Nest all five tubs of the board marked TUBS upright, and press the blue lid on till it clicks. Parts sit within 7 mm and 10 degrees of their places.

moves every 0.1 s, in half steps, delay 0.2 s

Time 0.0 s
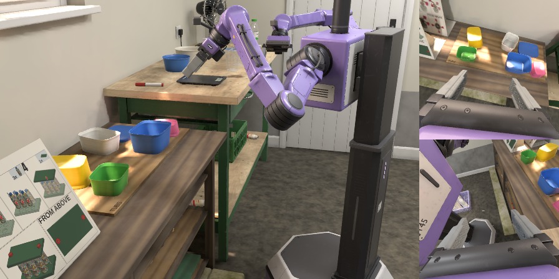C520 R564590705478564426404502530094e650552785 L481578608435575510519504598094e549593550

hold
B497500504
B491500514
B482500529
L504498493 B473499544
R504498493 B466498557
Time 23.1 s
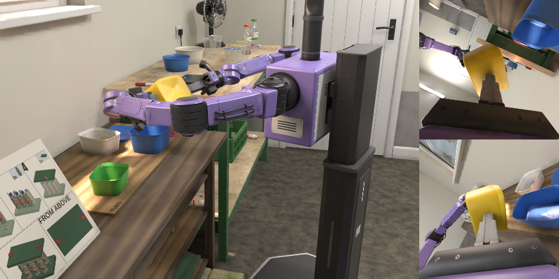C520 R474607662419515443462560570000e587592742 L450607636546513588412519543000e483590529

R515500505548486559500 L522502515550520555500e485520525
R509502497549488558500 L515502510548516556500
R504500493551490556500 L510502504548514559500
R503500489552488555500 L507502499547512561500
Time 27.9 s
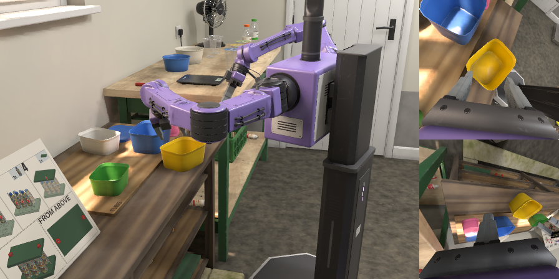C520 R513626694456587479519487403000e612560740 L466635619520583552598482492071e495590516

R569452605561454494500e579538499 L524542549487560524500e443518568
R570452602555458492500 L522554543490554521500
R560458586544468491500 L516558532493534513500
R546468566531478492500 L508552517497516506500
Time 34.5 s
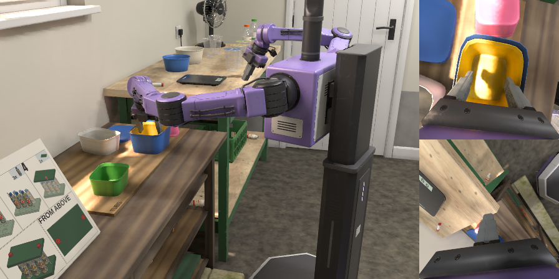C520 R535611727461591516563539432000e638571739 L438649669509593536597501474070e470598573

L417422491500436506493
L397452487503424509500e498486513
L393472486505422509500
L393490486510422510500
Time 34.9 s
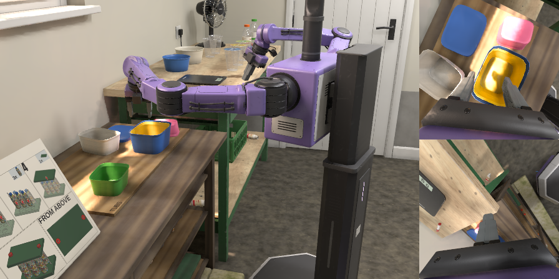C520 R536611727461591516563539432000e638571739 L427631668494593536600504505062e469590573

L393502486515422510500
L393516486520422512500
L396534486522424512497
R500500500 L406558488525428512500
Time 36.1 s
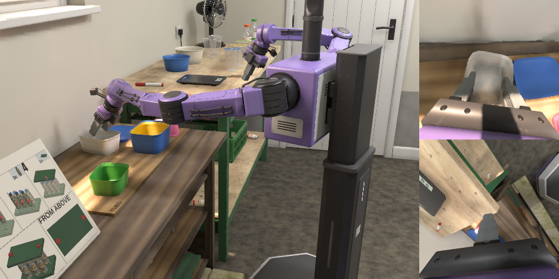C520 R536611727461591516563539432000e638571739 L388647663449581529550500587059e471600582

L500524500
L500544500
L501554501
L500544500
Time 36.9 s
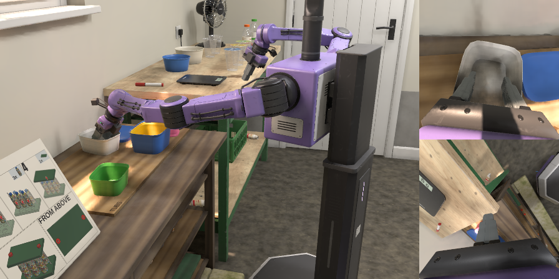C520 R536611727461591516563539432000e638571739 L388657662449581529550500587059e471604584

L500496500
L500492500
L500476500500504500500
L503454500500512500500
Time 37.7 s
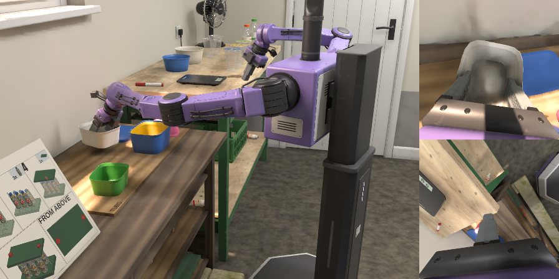C520 R535612727461591516563539432000e638571739 L389647663452581534559500581077e471601581

L590430514500580500500
L607456517501580499500
L618480517501580499500
L624494517501580499500
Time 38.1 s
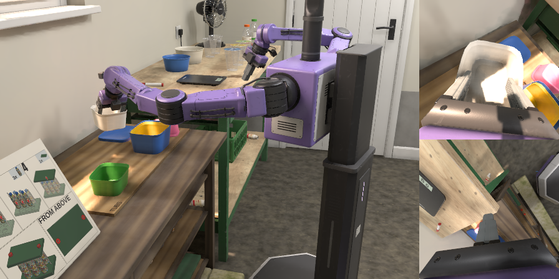C520 R536611727461591516563539432000e638571739 L402632664473581552589501546077e469596572

L628504516500578500500
L628508516499574499500
L613510514499558499500
L587510511500542497500
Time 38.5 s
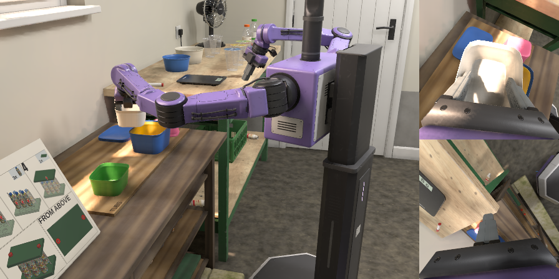C520 R536611727461591516563539432000e638571739 L425630667500581559600501498077e470597566

L552508506500524497500
L524504502
hold
hold
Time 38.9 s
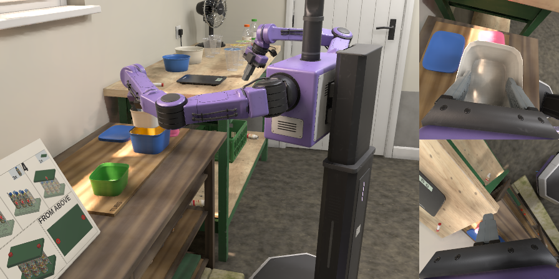C520 R536611727461591516563539432000e638571739 L439632669515581557596501473077e470597564

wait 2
L500502500
L500514500
L500528500
L499546501
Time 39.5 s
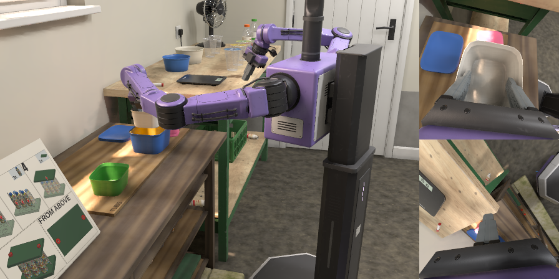C520 R536611727461591516563539432000e638571739 L439632669516581557596500473077e470598565

L499556501499500501500e503528506
L500564503
L501568501
L500564500
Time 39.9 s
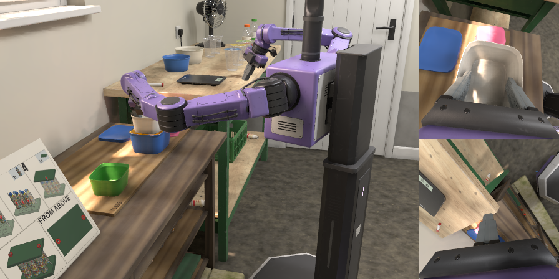C520 R536611727461591516563539432000e638571739 L439639669516581556596500473077e470601565

L500558500
L500546500
L501534499
L499520499
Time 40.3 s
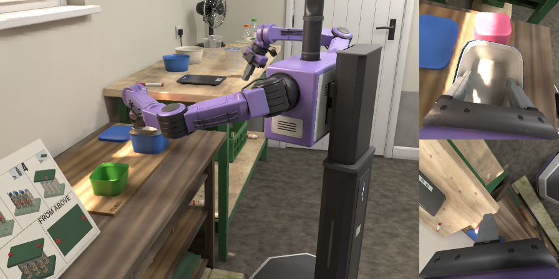C520 R536611727461591516563539432000e638571739 L439651670516581556596500473077e471606565

hold
hold
hold
L500502500500500500490
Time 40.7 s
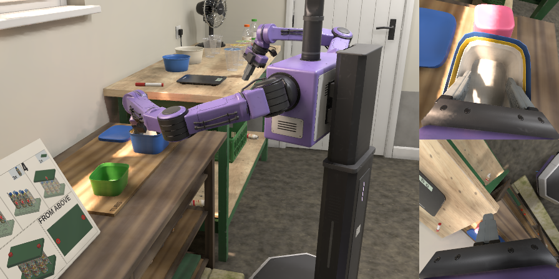C520 R536611727461591516563539432000e638571739 L439656670516581556596500473077e471608566

L500502500500500500490
L500502500500500500490
hold
hold
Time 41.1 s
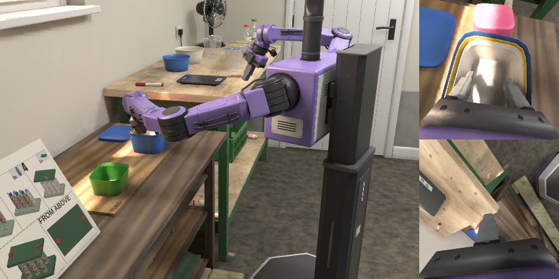C520 R536612727461591516563539432000e638571739 L439656670516581556596500473067e472608566

hold
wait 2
L500470500
L500438497
L498406486499500501500
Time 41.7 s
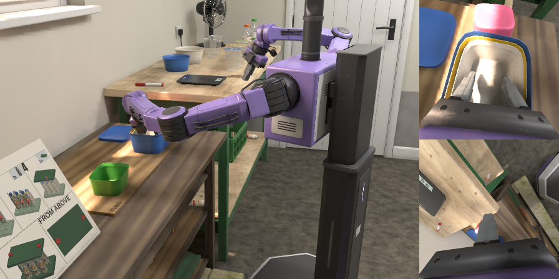C520 R536611727461591516563539432000e638571739 L439656670516581556596500473059e472608566

L494400467497500500497
L483428430496498501500
L474468395493496501500
L469500372490496501500
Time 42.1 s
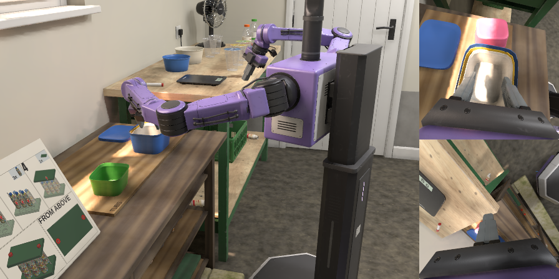C520 R536612727461591516563539432000e638571739 L439642667515582556596500473056e471601563

L468510365489496500495
L471514365489494500500e529492420
L469514366489494500497e533494424
L468514365487494501500
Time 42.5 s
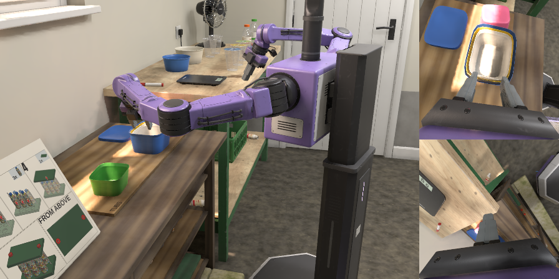C520 R535611727461591516563539432000e638571739 L433638646513584552597500476051e473597548

L468514365487494501500
L470514363487494501500
L470514363489494503500
L470514363489494503500
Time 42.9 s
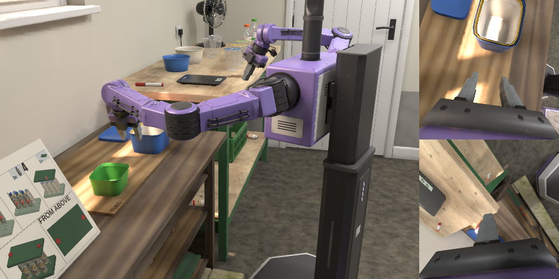C520 R536611727461591516563539432000e638571739 L427640621510588546598500480048e480595535

L469514366490494501500
L469516372490494501500
L470522382493494501500
L480534412493496501500
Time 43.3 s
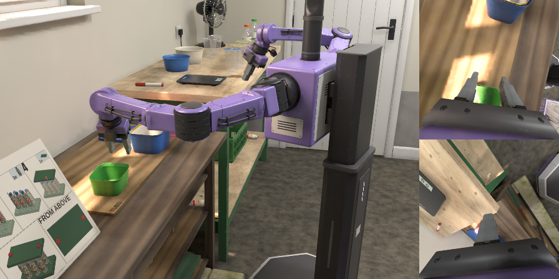C520 R536611727461591516563539432000e638571739 L421643596507591541599500484048e486593525

L489542447
L495534477
hold
hold
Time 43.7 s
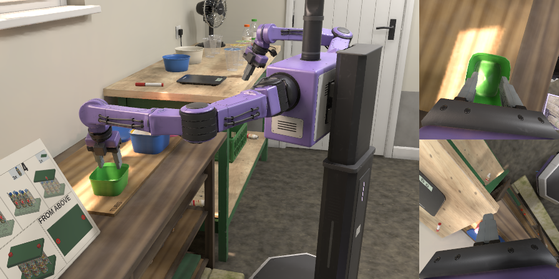C520 R536611726461591516563539432000e638571739 L417648578505593538599500487048e490592521

hold
hold
hold
L500518500
L500536500
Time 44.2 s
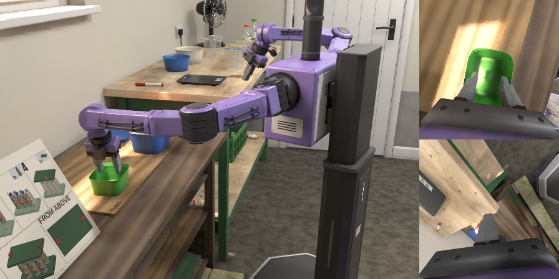C520 R536611727461591516563539432000e638571739 L417651578505593537599500487048e490592521

L500544500
L500538500
L500524500
L500512500500500500524
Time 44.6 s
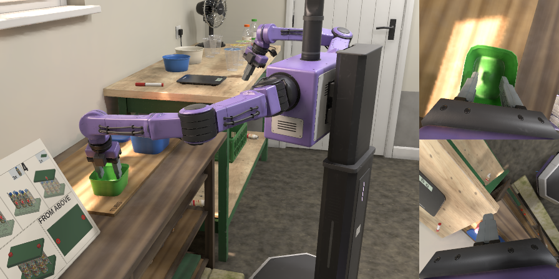C520 R536611727461591516563539432000e638571739 L417657578505593537599500486048e489593522

L500502500
L501498501
L500496500
L500492500
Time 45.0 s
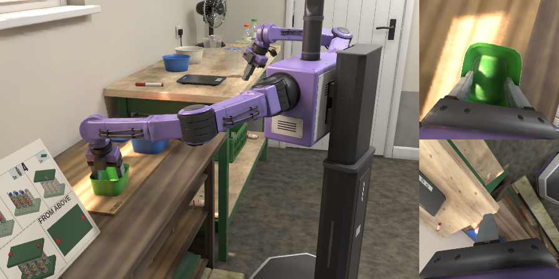C520 R536611727461591516563539432000e638571739 L417659578505593537599500486068e489593522

L500474500
L503452503500502500500
L504422513
L506400527500504500500
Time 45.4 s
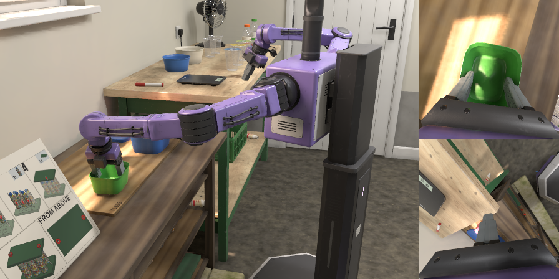C520 R535611727461591516563539432000e638571739 L417656578505593537599500486068e489593522

L513398554500504500500
L521412583500506500500e481496524
L526436608e472502535
L529458621500506500500e465506544
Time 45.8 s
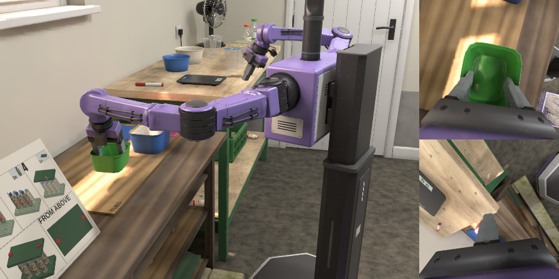C520 R536611727461591516563539432000e638571739 L419639584506593537599500484068e489591522

L531478628500506500500e463506549
L532490630501506499500e460508557
L532496630501506499500e462510561
L532500630500506500500e461514570
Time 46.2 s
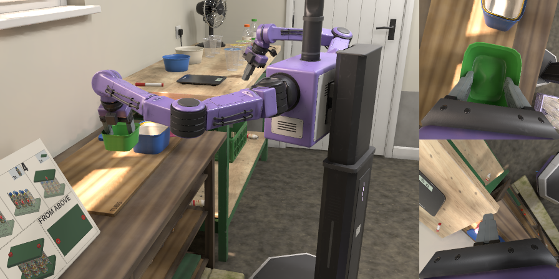C520 R536611727461591516563539432000e638571739 L424631607507593536598500481068e483591529

L531500631501506501500e461512578
L531500631501506501500
L532500630
L532500630500504500500
